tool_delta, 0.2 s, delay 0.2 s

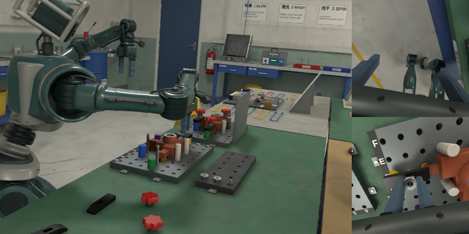R 61 375 1350, 0 100 0, -41 0 -91, 23. L -217 204 1650, 0 100 0, 52 0 -86, 110. Base. Camera 467, 2 24 97, 100 -7 0

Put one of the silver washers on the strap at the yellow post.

R501499504500500500477 L500500500
